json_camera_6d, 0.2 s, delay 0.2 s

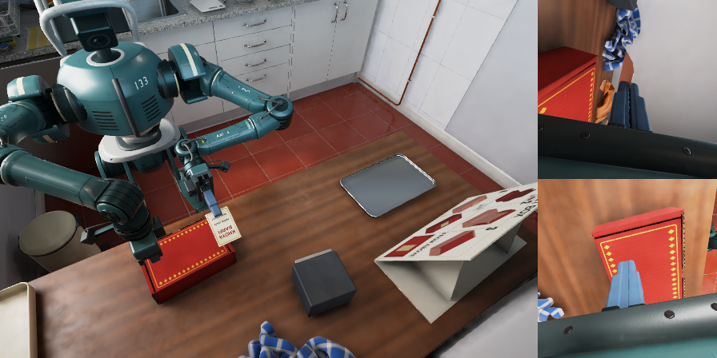R -263 178 696, 0 66 75, -52 -64 56, 0. L -133 86 775, 47 78 -41, 11 -51 -85, 0. Base. Camera 1637, 1 -66 -75
{"right": {"position": [-0.263, 0.178, 0.696], "rotation": [-0.853, 0.390, -0.348, -0.522, -0.640, 0.564], "gripper": 0.000}, "left": {"position": [-0.133, 0.086, 0.775], "rotation": [0.876, -0.356, 0.325, 0.107, -0.513, -0.852], "gripper": 0.000}, "base": [0.000, 0.000, 0.000]}

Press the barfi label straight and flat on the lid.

{"right": {"position": [-0.242, 0.174, 0.702], "rotation": [-0.850, 0.393, -0.351, -0.527, -0.638, 0.562], "gripper": 0.000}, "left": {"position": [-0.204, 0.109, 0.765], "rotation": [0.858, -0.380, 0.346, 0.114, -0.516, -0.849], "gripper": 0.000}, "base": [0.000, 0.000, 0.000]}
